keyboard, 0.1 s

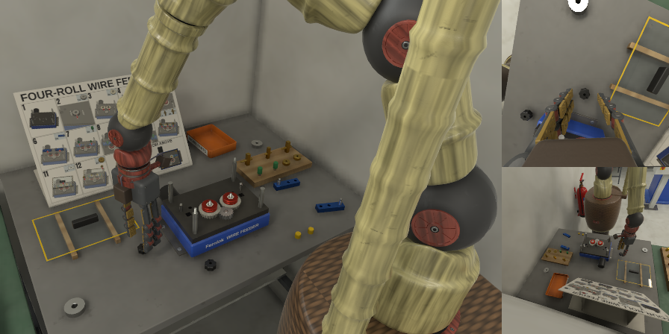R -198 671 667, 0 100 0, -84 0 54, 52. Base. Camera 726, 5 57 82, 100 -8 0

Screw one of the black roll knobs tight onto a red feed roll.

> f6
